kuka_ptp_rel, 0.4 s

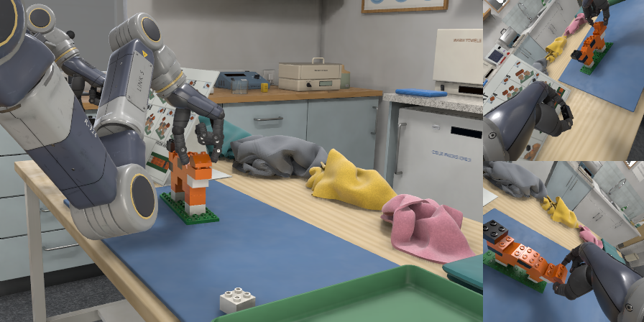R joints -24 42 -25 95 -14 -111 47, 473 44 132, 1 0 -100, 99 -14 1, 25, tips 15 19 125, 15 74 126, 6 44 72, -10 39 62, -21 40 57. L joints 100 66 -69 108 90 -83 -27, 378 390 161, 1 -1 -100, -87 50 -1, 15, tips 14 -26 125, 15 -68 126, 7 -45 62, -10 -43 56, -22 -42 51. Torso joints 538. Base. Camera 44 -829 338, 50 84 -22, 86 -51 2

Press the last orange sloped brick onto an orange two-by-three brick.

R: PTP_REL {A1 -0.17, A2 2.12, A3 0.58, A4 0.19, A5 0.47, A6 -2.01, A7 -0.96}
R: GRIP(25.1)
R: SET_ring({ring_x 0.1, ring_y 0.9, ring_z 1.5})
R: SET_little({little_x -0.2, little_y -0.5, little_z 1.2})
L: GRIP(0.5)
